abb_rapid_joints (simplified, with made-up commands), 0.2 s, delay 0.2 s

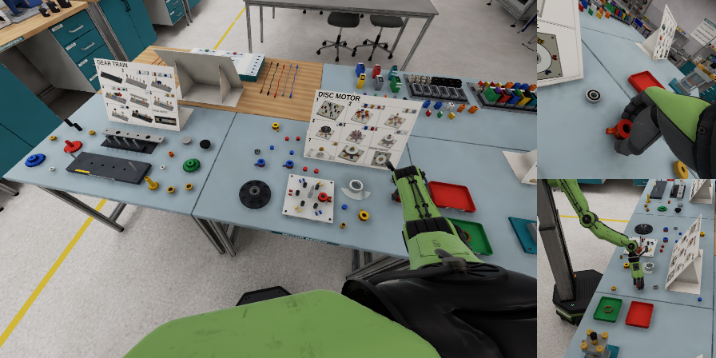R joints 20 38 42 -57 76, 428 -627 19, 0 0 -100, 3 -100 0, 41, tips 15 18 125, 24 74 126, 7 74 125, -10 40 66. Torso joints 824. Base. Head -10 56. Camera 120 -13 767, 55 -10 -83, -18 -98 0
MoveAbsJ [20.4,38.3,41.6,-56.7,75.9], v10, fine, tool0;
g_MoveTo 40.9;
Set_thumb [15.4,17.9,124.7];
Set_index [24.0,73.8,125.7];
Set_middle [6.6,73.8,125.5];
Set_ring [-10.0,40.0,65.7];
Set_torso [823.7];
Set_base [0.0,0.0,0.0];
Set_head [-10.2,56.2];

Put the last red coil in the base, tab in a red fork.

MoveAbsJ [20.4,38.4,41.5,-56.6,75.9], v10, fine, tool0;
g_MoveTo 26.3;
Set_thumb [15.0,25.2,124.7];
Set_index [24.0,64.3,125.7];
Set_middle [6.6,65.8,125.5];
Set_ring [-10.0,40.0,65.8];
